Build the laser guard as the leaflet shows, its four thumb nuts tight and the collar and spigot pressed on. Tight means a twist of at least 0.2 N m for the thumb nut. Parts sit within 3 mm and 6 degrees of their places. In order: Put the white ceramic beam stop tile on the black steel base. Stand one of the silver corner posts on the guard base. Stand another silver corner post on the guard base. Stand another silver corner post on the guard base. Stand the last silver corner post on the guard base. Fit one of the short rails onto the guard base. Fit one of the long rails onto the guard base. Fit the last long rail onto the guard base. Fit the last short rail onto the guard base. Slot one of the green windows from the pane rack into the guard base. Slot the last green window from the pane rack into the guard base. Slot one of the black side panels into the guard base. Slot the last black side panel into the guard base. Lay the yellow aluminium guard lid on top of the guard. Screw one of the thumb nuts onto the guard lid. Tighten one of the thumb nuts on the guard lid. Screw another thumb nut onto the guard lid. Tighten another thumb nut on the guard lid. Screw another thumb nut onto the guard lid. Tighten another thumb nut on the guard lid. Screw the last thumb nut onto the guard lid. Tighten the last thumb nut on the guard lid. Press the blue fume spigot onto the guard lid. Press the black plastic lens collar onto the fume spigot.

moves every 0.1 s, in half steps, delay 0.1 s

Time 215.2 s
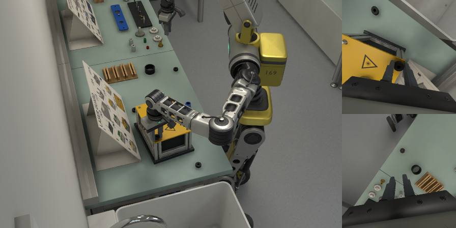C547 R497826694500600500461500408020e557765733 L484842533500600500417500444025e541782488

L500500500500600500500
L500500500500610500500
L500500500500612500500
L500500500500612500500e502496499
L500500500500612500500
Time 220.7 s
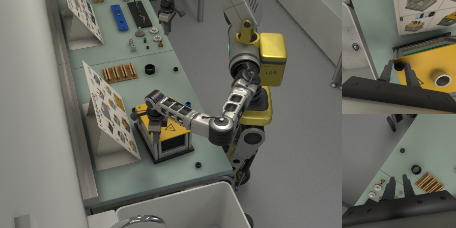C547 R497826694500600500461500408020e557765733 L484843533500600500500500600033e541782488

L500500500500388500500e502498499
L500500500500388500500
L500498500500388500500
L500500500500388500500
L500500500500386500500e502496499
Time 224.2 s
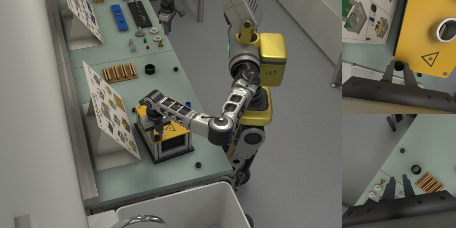C547 R497826694500600500461500408020e557765733 L484843533501600500595499530024e540782489

L500500500500612500500
L500500500500612500500
L500500500500614500500
L500500500500614500500
L500500500500612500500e502496499
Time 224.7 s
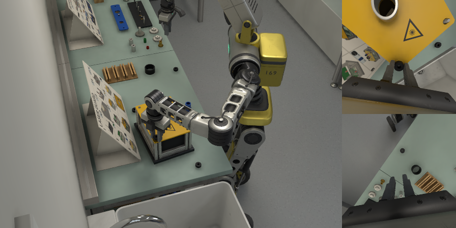C547 R497826694500600500461500408020e557765733 L484843533500600500574499433024e540783489

L500500500500612500500
L500500500500612500500
L500500500500612500500
L500502500500612500500
L500500500500588500500e504494499
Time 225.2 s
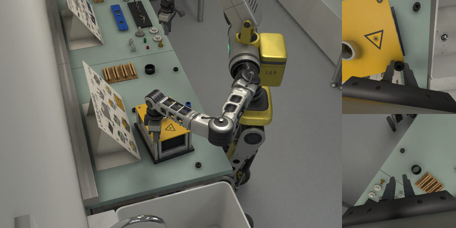C547 R497826694500600500461500408020e557765733 L484843533500600499481499402024e541783489

L500500500500544500500
hold
L500500500500502500500
hold
hold
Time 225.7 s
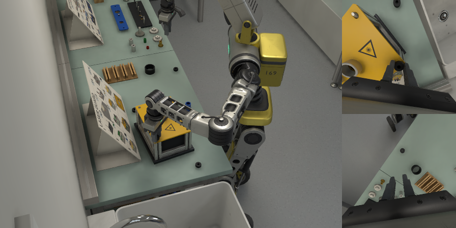C547 R497826694500600500461500408020e557765733 L484843533500600499452499412024e541782489

L500500500500500500510
L500500500500500500509
hold
hold
L500500500500474500500
L500500500500430500500
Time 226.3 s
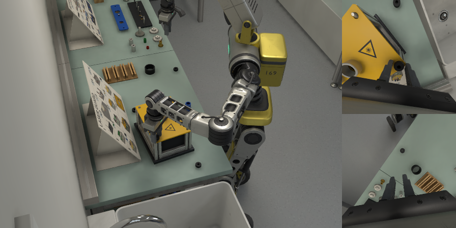C547 R497826694500600500461500408020e557765733 L484843533500600499452499412033e541782489

L500500500500400500500
L500500500500390500500
L500500500500388500500
L500500500500386500500e500498500
L500500500500386500500
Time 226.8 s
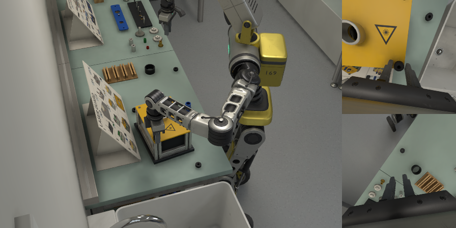C547 R497826694500600500461500408020e557765733 L484843533500600499534499406033e540783489

L500500500501388502500
L502500499500388500500e502498499
L502500499500388500500
L500500500500388500500
L500500500500388500500e502496499
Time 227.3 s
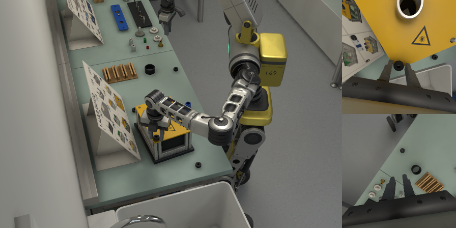C547 R497826694500600500461500408020e557765733 L484843533500600499598499481033e540783489

L500500500500388500500
L498500501501388502500
L500500500500388500500
L500500500500386500500
L500500500500386500500e502496499
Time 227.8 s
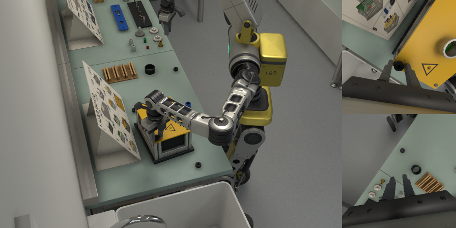C547 R497826694500600500461500408020e557765733 L484843533500600500567500575033e541783489

L500500500500388500500
L500498500500388500500
L500500500500388500500
L500500500500388500500e502496499
L500500500500388500500
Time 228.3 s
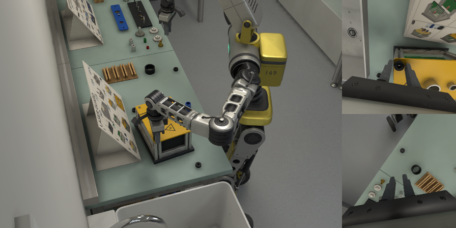C547 R497826694500600500461500408020e557765733 L484843533500600501469499595033e541783488

L501500502500388500500
L500500500500388500500
L500500500500388500500e497494503
L500500500500386500500
L500498500500386500500
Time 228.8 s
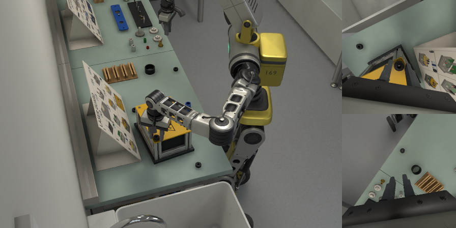C547 R497826694500600500461500408020e557765733 L484843533499600500403499522033e541782488

L500500500500388500500
L500500500500414500500
L500500500500456500500
hold
hold
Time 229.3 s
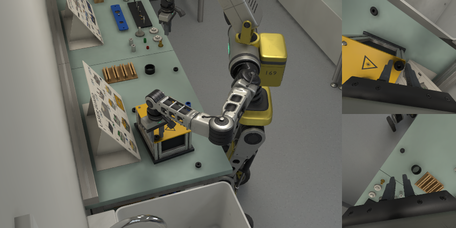C547 R497826694500600500461500408020e557765733 L484843533499600500417499445033e541782488

L500500500502502499467
hold
L500500500500500500500
hold
L500500500499524498500
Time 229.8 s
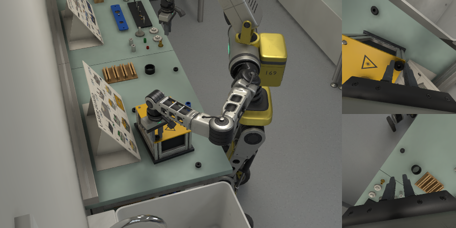C547 R497826694500600500461500408020e557765733 L484843533499600500417499444024e541782488

L500502500499568498500e498496501
L500502500500600500500
L500504500500612500500
L500504500500614500500
L500504500500612500500e502498499
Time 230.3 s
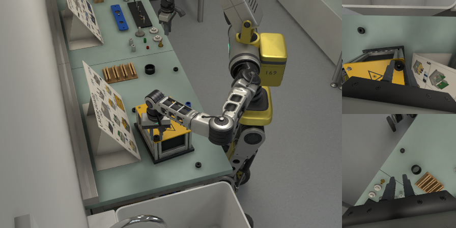C547 R497826694500600500461500408020e557765733 L484843533500600500400500504024e541782489

L500504500500612500500
L501504502500612500500
L501504502500612500500
L502504499500614500500
L502504499500614500500e502498499
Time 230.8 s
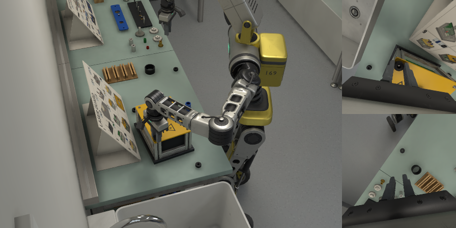C547 R497826694500600500461500408020e557765733 L484843533500600500452500588024e541782489

L502504499500612500500
L502504499500612500500
L502504499500612500500
L502504499500612500500
L502504499500612500500e502498499
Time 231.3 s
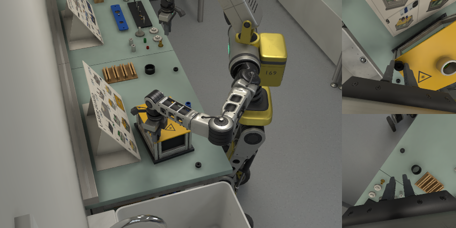C547 R497826694500600500461500408020e557765733 L484843533500600500552500586024e541783489

L502504499500614500500
L502504499500614500500
L502504499500612500500
L502504499500612500500e502498499
L502504499500612500500
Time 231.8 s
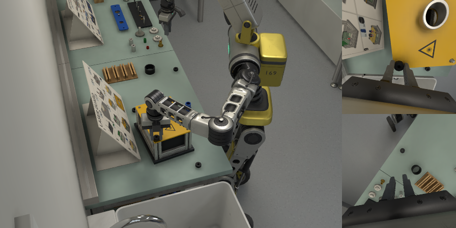C547 R497826694500600500461500408020e557765733 L484843533500600500600500499024e541783489

L502504499500612500500
L500504500500612500500
L500504500500614500500
L500504500500614500500e502496499
L500504500500614500500
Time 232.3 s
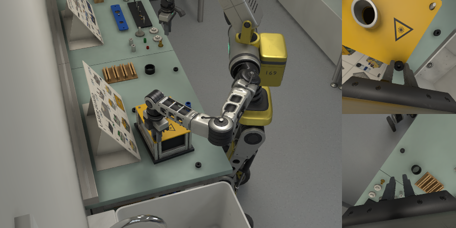C547 R497826694500600500461500408020e557765733 L484843533500600500551500414024e540783489

L500504500500616500500
L500504500500616500500
L500504500500590500500
L502504499500548500500
hold
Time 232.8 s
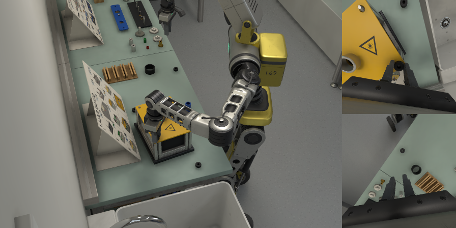C547 R497826694500600500461500408020e557765733 L484843533500600500455500411025e541783488

L500502500
hold
L500502500500502500510
L500502500500502500508
L500500500
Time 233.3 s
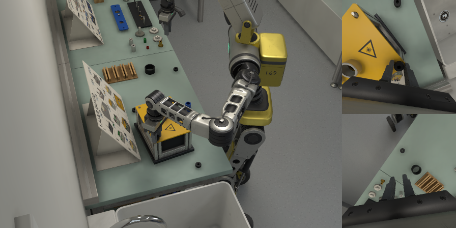C547 R497826694500600500461500408020e557765733 L484843533500600500452500412035e541783488

hold
L500498500500476500500
L500498500500432500500e497492503
L500500500500402500500
L500500500500394500500
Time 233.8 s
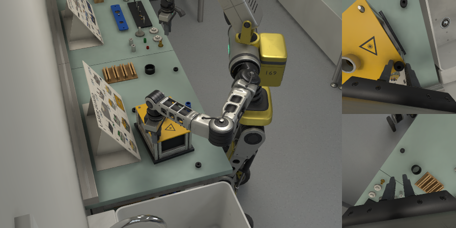C547 R497826694500600500461500408020e557765733 L484843533500600500473500404033e541783488

L500500500500392500500
L500500500500392500500
L500500500500392500500
L500500500500392500500e500494500
L500500500500390500500
